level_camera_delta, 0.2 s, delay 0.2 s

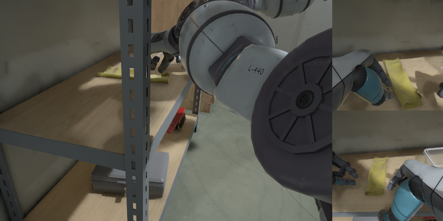R 91 236 867, -24 80 -54, -87 7 48, 36, tips 21 19 153, 21 97 155, 9 55 93. L -20 237 759, 3 82 56, 97 11 -21, 0, tips 21 -44 153, 24 -72 155, 9 -55 93. Camera 757, 2 45 89, 100 -4 0

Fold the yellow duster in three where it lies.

R501499500500500500500t500500500i500500500m500500500 L505499497499501499521t500517500i498484500m500500500
